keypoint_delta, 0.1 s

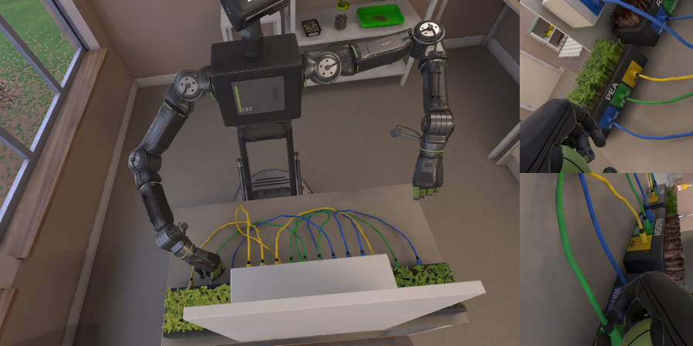R -260 1008 240, 4 82 -57, 100 0 6, 1, tips 19 34 106, 19 55 107, 7 45 62, -10 43 56, -22 42 51. L 421 843 458, 18 98 -6, 36 0 93, 12, tips 17 -28 107, 17 -67 108, 6 -43 74, -10 -40 66, -21 -39 59. Base. Camera 1035, -8 83 55, 100 10 0

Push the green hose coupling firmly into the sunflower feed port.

R500499490505500500496500500t501517490i504483489m500500500r500500500l500500500 L500500499499500496502500505t500500500i500500500m500500500r500500500l501500500 B500500500
